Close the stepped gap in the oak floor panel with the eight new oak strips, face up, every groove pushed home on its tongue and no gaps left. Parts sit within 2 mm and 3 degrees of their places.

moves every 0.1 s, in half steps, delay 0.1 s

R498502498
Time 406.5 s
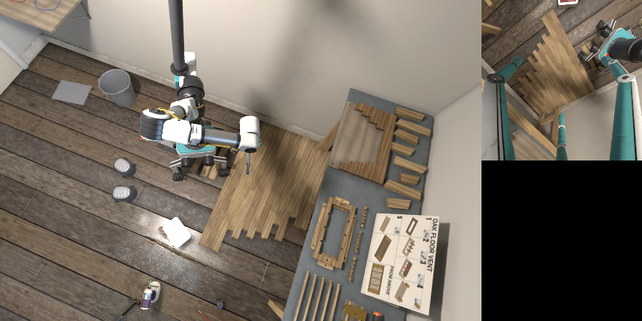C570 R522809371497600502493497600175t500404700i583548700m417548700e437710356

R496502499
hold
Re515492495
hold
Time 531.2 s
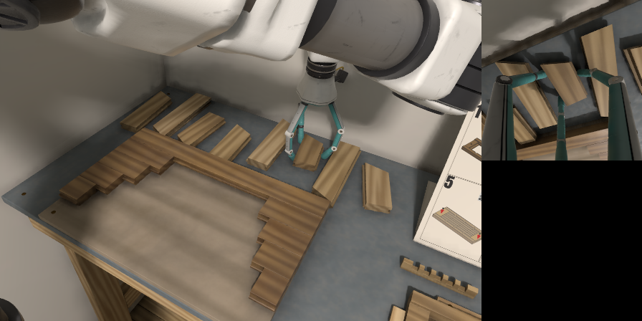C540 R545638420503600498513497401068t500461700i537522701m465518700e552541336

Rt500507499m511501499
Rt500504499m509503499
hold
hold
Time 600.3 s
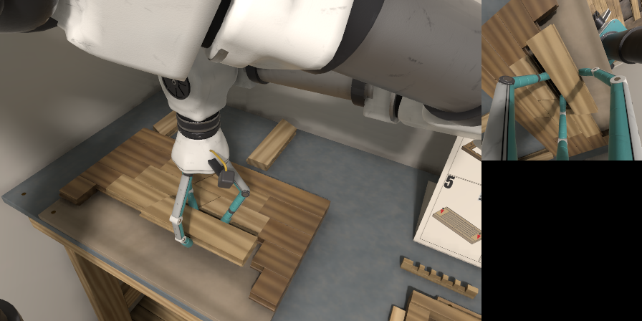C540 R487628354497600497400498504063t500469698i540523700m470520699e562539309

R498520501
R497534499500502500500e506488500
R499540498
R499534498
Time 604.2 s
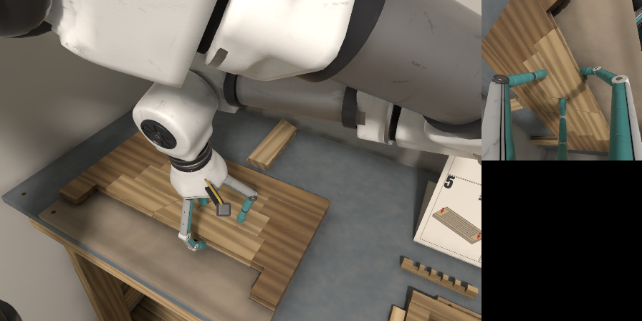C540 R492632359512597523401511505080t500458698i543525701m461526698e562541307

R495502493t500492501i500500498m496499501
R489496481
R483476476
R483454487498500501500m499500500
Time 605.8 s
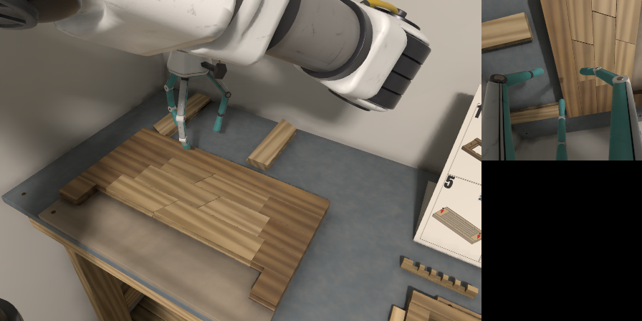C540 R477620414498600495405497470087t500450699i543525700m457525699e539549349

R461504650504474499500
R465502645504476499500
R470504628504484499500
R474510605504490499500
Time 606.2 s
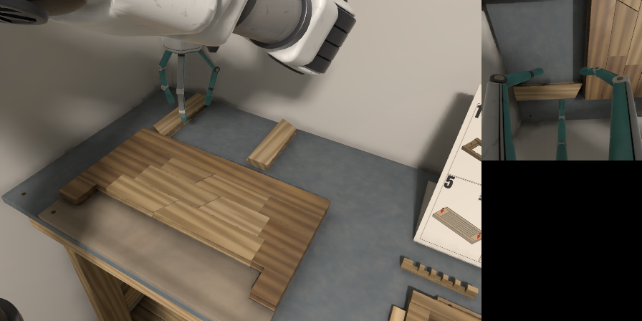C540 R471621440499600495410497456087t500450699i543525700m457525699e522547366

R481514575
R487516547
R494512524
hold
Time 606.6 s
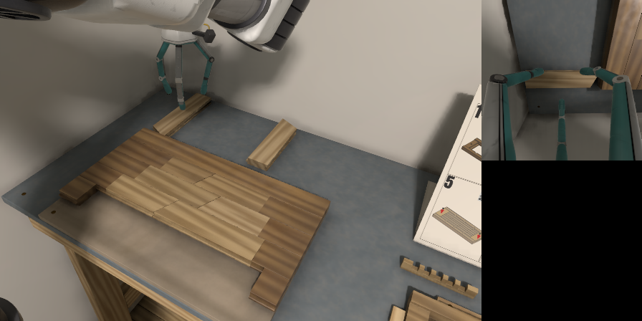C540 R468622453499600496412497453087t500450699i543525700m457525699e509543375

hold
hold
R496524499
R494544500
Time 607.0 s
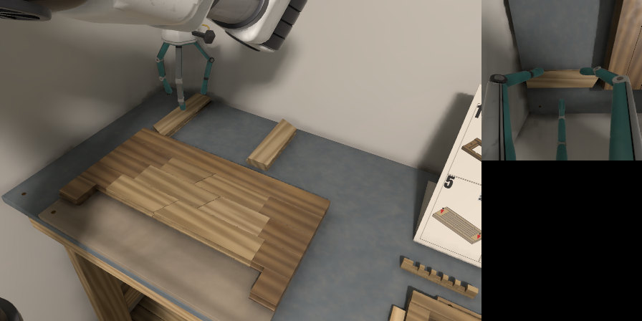C540 R468623454499600496411498454087t500450699i543525700m457525699e508543375

R494564500
R496564501500500500500
R498556501
R496544501
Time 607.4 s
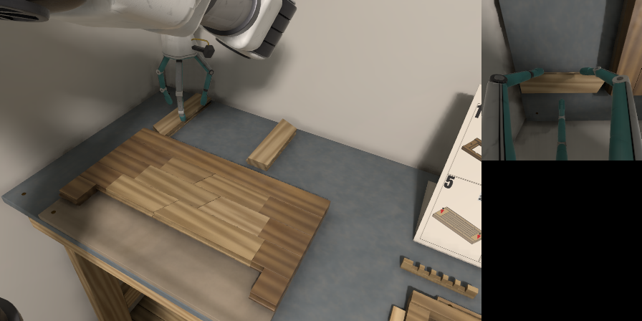C540 R467633454499600496412497454087t500450699i543525700m457525699e505546375

R498530501
R498522501
R498514501
hold
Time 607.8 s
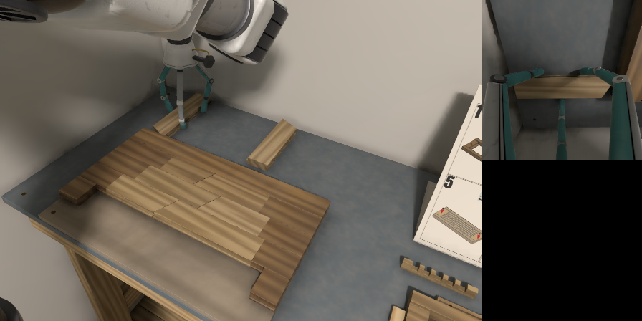C540 R467638454499600496412497453087t500450699i543525700m457525699e502548375

hold
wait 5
R499502498
hold
hold
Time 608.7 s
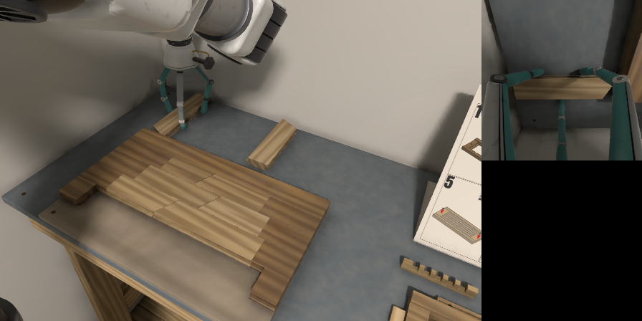C540 R467639454499600496412497454087t500450699i543525700m457525699e502548375

hold
Rt500512500i490494500m511494500
Rm512493502
Rm518489497
Rt500505500i494497499m518489497
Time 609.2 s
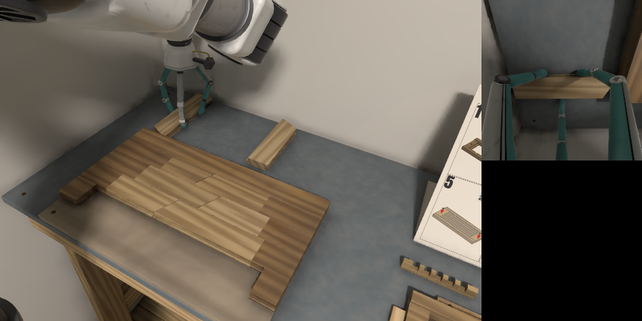C540 R467639454499600496411497454072t500459699i536520700m462522700e502549375

R498502501t500508500i491498499
Rt500511500i487499499
Rt500513499i485500498
Rt500513498i483502497
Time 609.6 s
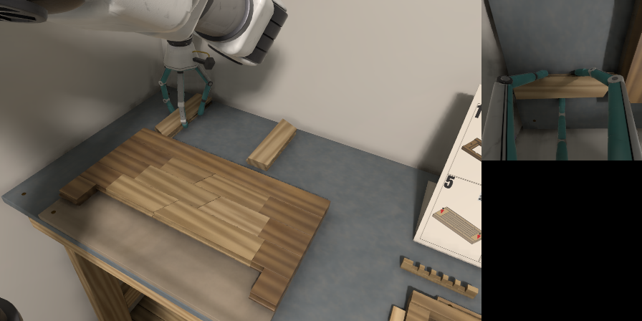C540 R467639454499600496411497454067t500461700i535517700m464522700e502548375

Rt500511497i483503497
hold
hold
R498478501
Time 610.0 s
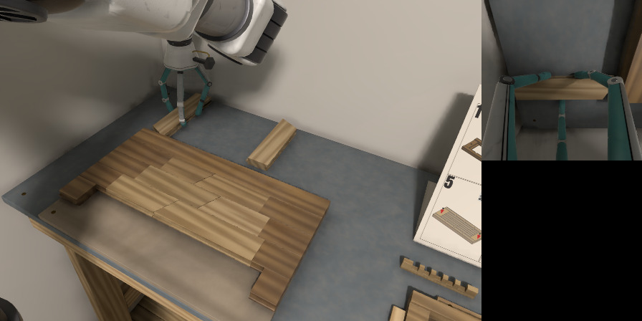C540 R467639454499600496412497453064t500467699i531520699m461523700e502548375

R499452503
R502410495500496500500
R507388478500486500500
R500406436500468500500
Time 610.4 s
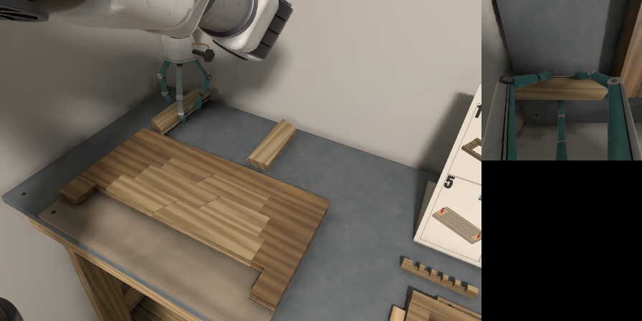C540 R467632454499600496412497453064t500468699i529521699m459523701e504546375

R488446396500450500500
R476486368500436500500
R471504362498430501500
R467512363497428499500
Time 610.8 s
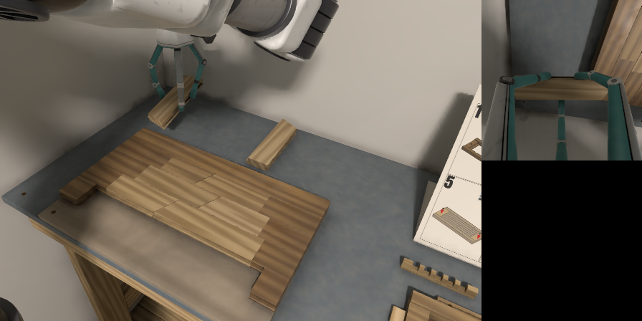C540 R467620440500600498426498433064t500468699i529520699m459523701e519545369

R466512366497426499500
R464508366498426501500
R463506364496426501500
R465506362496426501500
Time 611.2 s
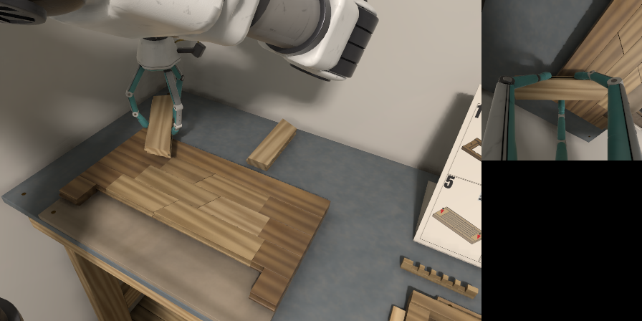C540 R462621417502600498461499408064t500468699i529520699m459523701e529547360

R466508361497426499500
R469508362497428499500
R471508362498428501500
R471510362498432501500
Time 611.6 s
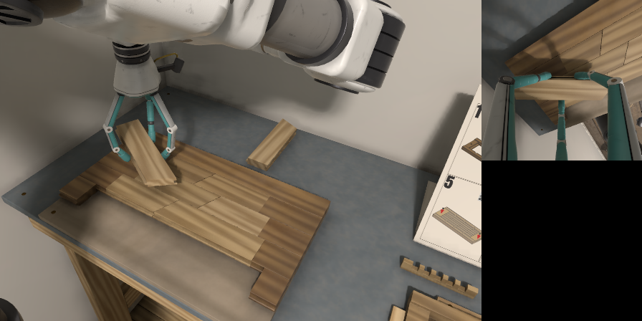C540 R457622394503600498504498400064t500468698i529520699m459523701e535548354

R472512363498438501500
R475516379498454501500
R480520399498470501500
R485524431
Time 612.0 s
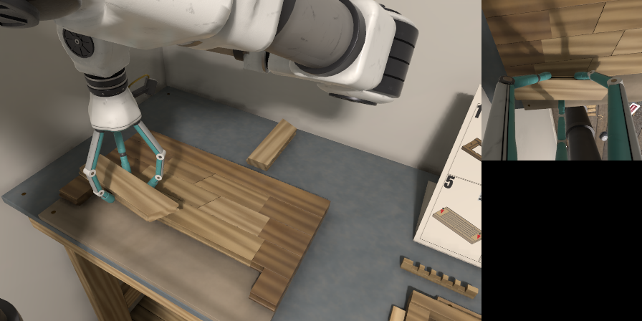C540 R453624371503600499540498409063t500468698i529520699m459523701e537549350

R490524455497494499500
R492518479
hold
R497504497
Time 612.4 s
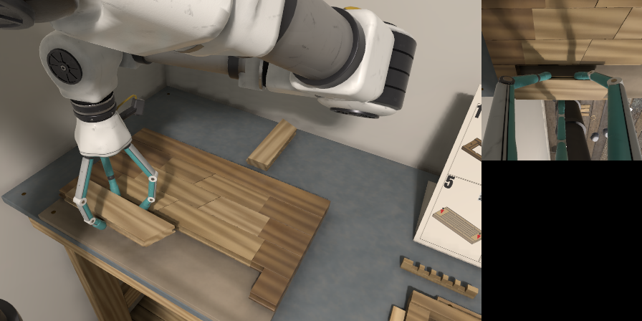C540 R452627362504600499547497412063t500468698i529520699m459523701e537552348

hold
hold
R496510499
R496522499500498500500
R496534499
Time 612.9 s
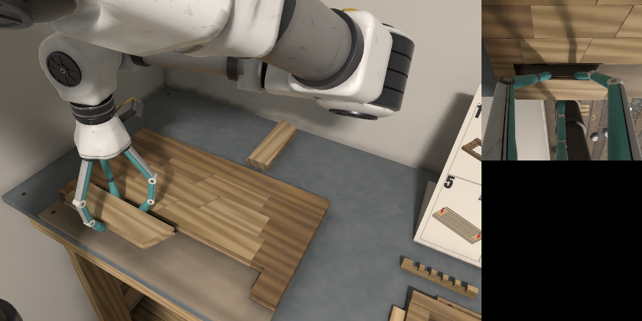C540 R452628361504600498546497412063t500468698i529520699m459523701e537553348

R496540499
R494534500
R492524503
R491514503
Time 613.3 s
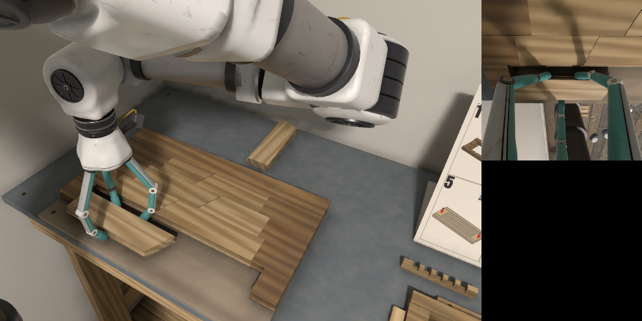C540 R451634362504600498547497412063t500468698i529520699m459523701e536555347

R490508502
R490504502
R494502500
R496502499503500501500
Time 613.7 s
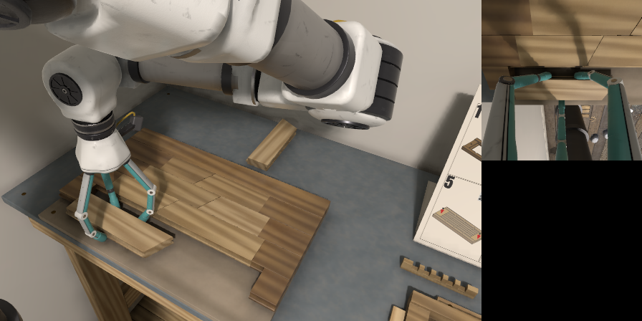C540 R450635362504600498547497412063t500468698i529520699m460523701e535556347

hold
hold
Rt500488500i511506500m500500498
R496502499500500500500t500483501i515509500m499500497
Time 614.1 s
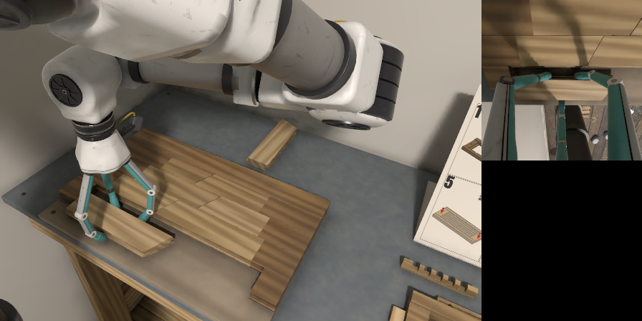C540 R450635362503600499547497412064t500468698i529520699m460524701e535556347

Rt500482501i517510501m499500497
Rt500491500i509506500m499500498
Rt500502500i499498500m500500501
Ri495495500
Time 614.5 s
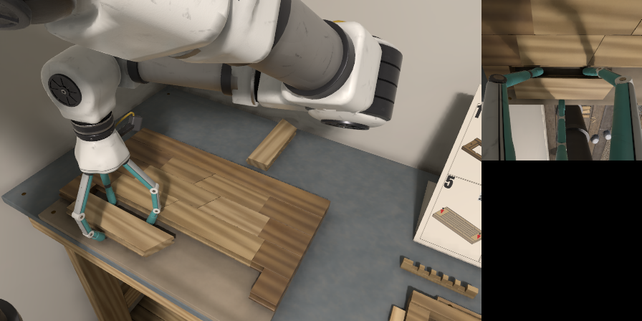C540 R450635362503600499547497412090t500449699i546531699m459524697e535556347

Ri495494500m501500502
hold
hold
hold
R496494495514500493500
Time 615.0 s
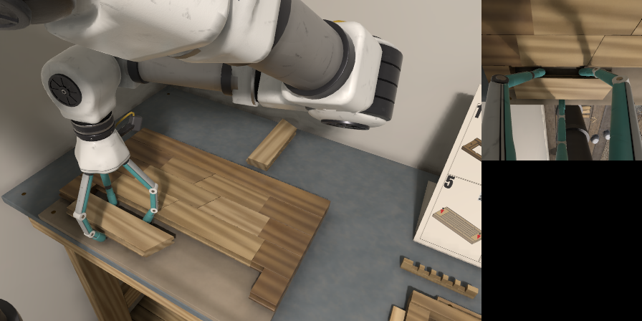C540 R450635362503600499547497412082t500453699i541524699m459524700e535556347

R495486491526502484500
R491482488537502478500
R493484492539502477500e456498548
R497490503530502483500e465484549
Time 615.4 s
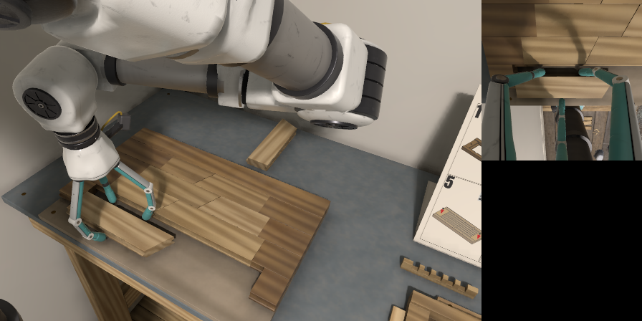C540 R450633362512598513547506412082t500453699i541524699m459524700e532557349

R502494518519500489500e482470543
R508500529m501498500e503464526
R512502534m502497499
R513504529m503496499
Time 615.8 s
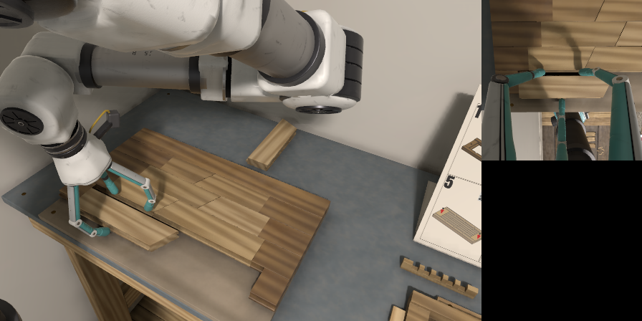C540 R451631366518595524548513413082t500453699i541524699m458524700e527556355

R511502524m504497499
Rm504498500
Rm507496501
Rm512494501
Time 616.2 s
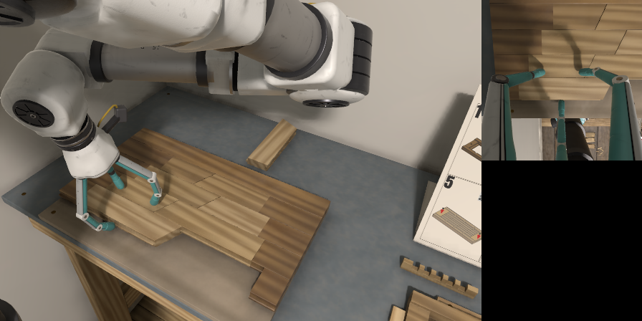C540 R453631369518595524548513413084t500453699i541524699m455525699e529554355

Rm514494501
Rm516493500
Rt500496500i503501500m501500499
R496502495
R490498484m501499499
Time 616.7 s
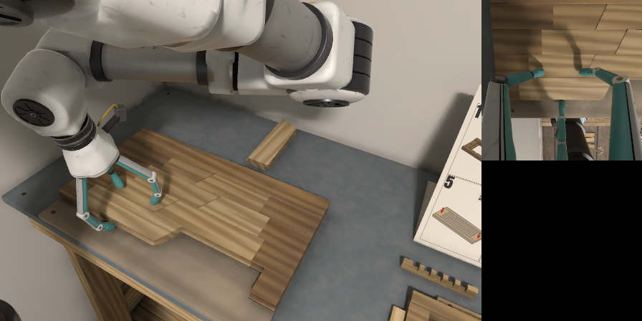C540 R453631369518596524548513413088t500451699i542525699m454527700e529554355

R488486479
R491472482
R492458490e499462532
R494450494e495446544
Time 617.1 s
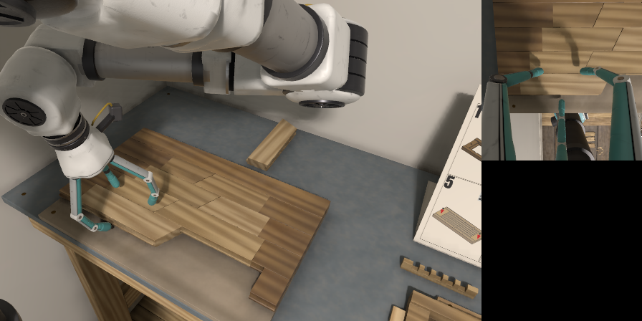C540 R452628367518595524548513413088t500450699i544525699m456525699e528554356

R495456498e494440547
R495466498e497448537
Re500464523
hold
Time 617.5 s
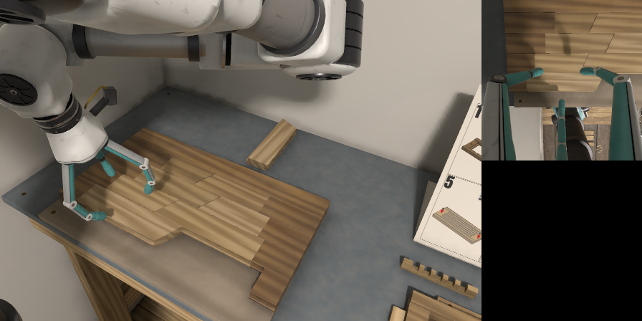C540 R451621366518595525548514413088t500450699i544525699m456525699e526548362

R497500499
hold
hold
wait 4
B496502500
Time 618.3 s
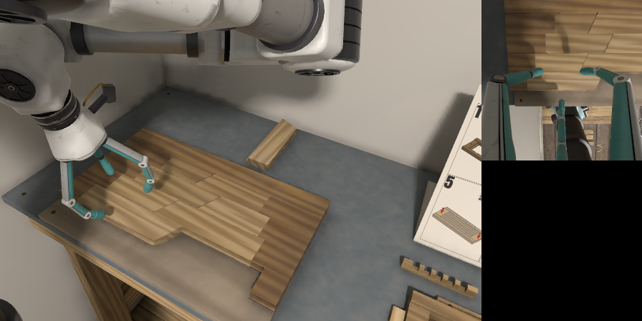C540 R451620366518595524548513413088t500450699i544525699m456525699e526547363

B484507500
R495502498 B470513500
B463517500
B465516500
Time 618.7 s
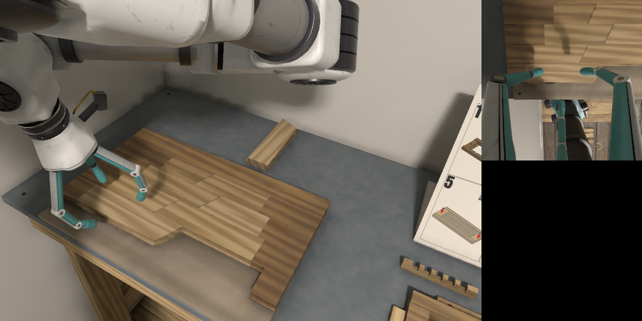C540 R448620359518595524547513413088t500450699i544525699m456525699e522547357

B477511500
hold
hold
hold
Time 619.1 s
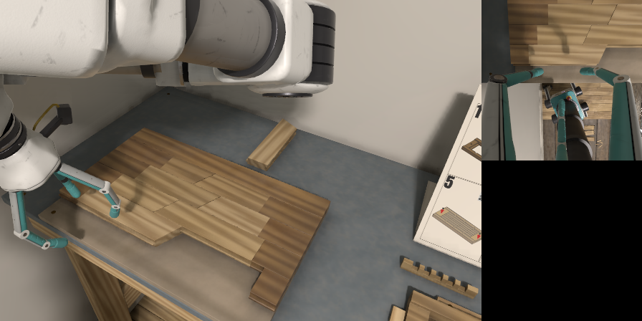C540 R441620351518595525548513413088t500450699i544525699m456525699e516547348

hold
hold
hold
hold
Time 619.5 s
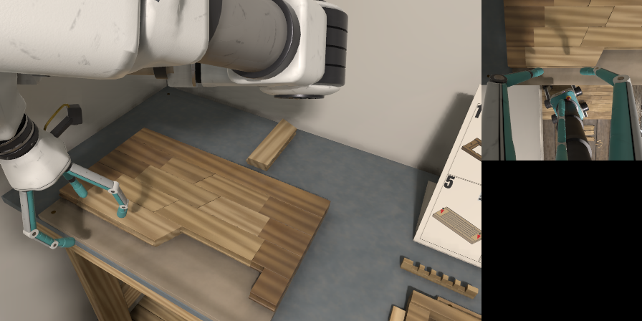C540 R443620351518595524548513413088t500450699i544525699m456525699e518547348

hold
hold
hold
hold
R516502513499504503500
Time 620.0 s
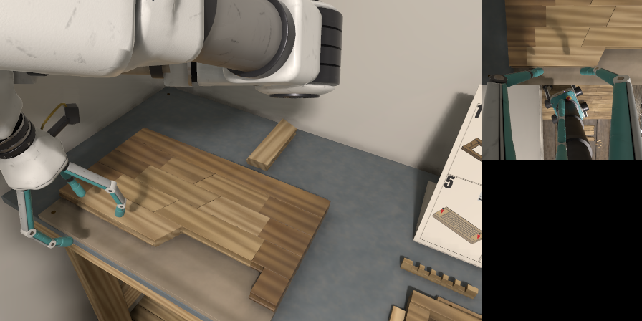C540 R442620352518595524548513413088t500450699i544525699m456525699e517547348

R536502529494510506500
R568502558486522514500
R589502580480536520500
R604502594477550523500
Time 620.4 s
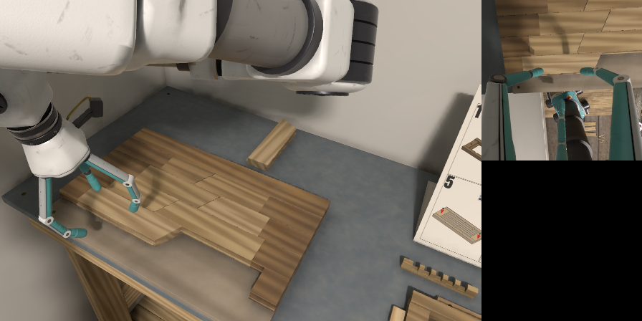C540 R449621357515597518540511409088t500450699i544525699m456525699e524544344

R608500597475558524500
R608504597480564520500
R610506596485566516500
R611508596493568509500
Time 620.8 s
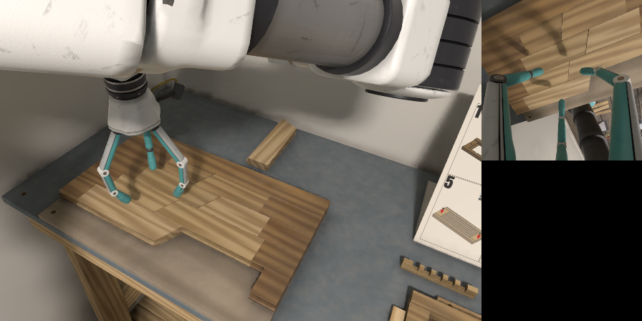C540 R467621372506600500506500400088t500450699i544525699m456525699e540536331

R615506594497568503500
R614504597500570500500e522468484
R615502599502570499500
R612498598502570499500
